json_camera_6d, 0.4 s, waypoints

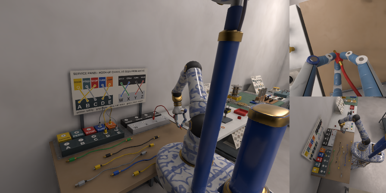R 266 220 1176, 9 100 -1, -99 9 15, 12, tips 0 -13 146, 13 7 146, -13 7 146. Base. Camera 611, 6 -95 -30
{"arm": {"position": [0.266, 0.220, 1.176], "rotation": [-0.145, 0.008, -0.989, -0.985, 0.092, 0.145], "gripper": 0.012, "thumb": [0.000, -0.013, 0.146], "index": [0.013, 0.007, 0.146], "middle": [-0.013, 0.007, 0.146]}, "base": [0.000, 0.000, 0.000]}

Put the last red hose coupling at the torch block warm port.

{"arm": {"position": [0.183, 0.143, 1.290], "rotation": [-0.275, 0.185, -0.943, -0.943, -0.242, 0.228], "gripper": 0.000, "thumb": [0.000, -0.004, 0.141], "index": [-0.002, 0.000, 0.138], "middle": [0.002, 0.000, 0.138]}, "base": [0.000, 0.000, 0.000]}
